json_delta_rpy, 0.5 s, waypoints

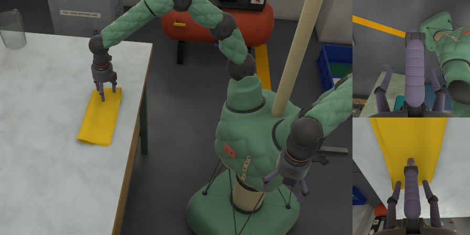R 470 -514 863, 0 0 -100, 96 -26 0, 63. L 370 301 1046, 0 0 -100, 0 -100 0, 102. Camera 1048 569 2027, -46 -50 -73, -77 64 4

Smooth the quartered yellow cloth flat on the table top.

{"right": {"position": {"x": -6.7, "y": -1.5, "z": -22.1}, "rotation": {"roll": -0.1, "pitch": -0.2, "yaw": 0.0}}, "left": {"position": {"x": -0.1, "y": 0.0, "z": 0.1}}}
